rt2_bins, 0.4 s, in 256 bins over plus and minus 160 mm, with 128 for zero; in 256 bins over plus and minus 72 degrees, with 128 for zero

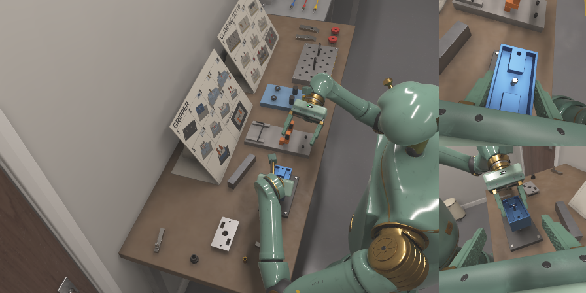R 375 -204 165, 17 91 -38, 98 -18 1, 90. L 402 -65 83, 0 -68 -73, -100 -1 0, 60. Base. Camera 244 732 1219, 27 -59 -76, -94 -33 -7

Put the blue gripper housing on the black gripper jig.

0 128 128 128 128 128 128 46 127 128 121 128 128 128 140 128 128 128
